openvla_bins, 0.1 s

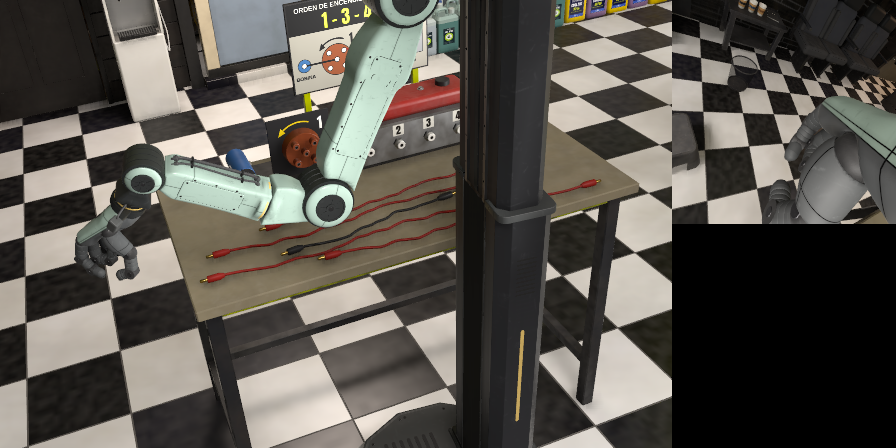R -429 104 1449, 12 87 48, -93 -7 36, 15, tips 23 32 129, 23 81 130, 8 52 89, -13 48 80. Base. Camera 1074, -9 -83 -55

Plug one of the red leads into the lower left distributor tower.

129 122 146 128 133 131 34 128 128 128 128 128 128 128 128 128 128 128 128 128 128 128
